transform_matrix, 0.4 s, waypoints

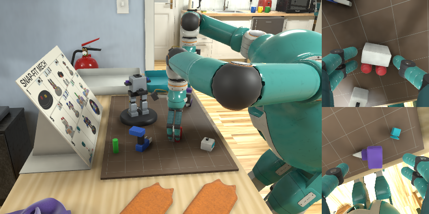R 372 -169 943, -1 0 -100, -27 -96 0, 82, tips 0 -50 145, 12 49 147, -12 48 147. L 440 133 871, 0 0 -100, -24 -97 0, 54, tips 0 36 146, 12 -35 147, -12 -35 147. Base. Camera 512 914 1302, -2 -91 -41, -100 2 1
right matrix: 0.964 -0.267 -0.005 0.372 -0.267 -0.964 0.003 -0.169 -0.006 -0.001 -1.000 0.943; gripper: 0.082; thumb: 0.000 -0.050 0.145; index: 0.012 0.049 0.147; middle: -0.012 0.048 0.147
left matrix: 0.971 -0.238 0.000 0.440 -0.238 -0.971 0.005 0.133 -0.001 -0.005 -1.000 0.871; gripper: 0.054; thumb: 0.000 0.036 0.146; index: 0.012 -0.035 0.147; middle: -0.012 -0.035 0.147
base: 0.000 0.000 0.000

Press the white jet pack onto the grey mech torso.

right index: 0.012 0.048 0.146
left matrix: 0.974 -0.225 0.001 0.440 -0.225 -0.974 0.005 0.133 0.000 -0.005 -1.000 0.871; gripper: 0.043; thumb: 0.000 0.031 0.146; index: 0.012 -0.030 0.147; middle: -0.012 -0.030 0.147
base: -0.001 0.000 0.000
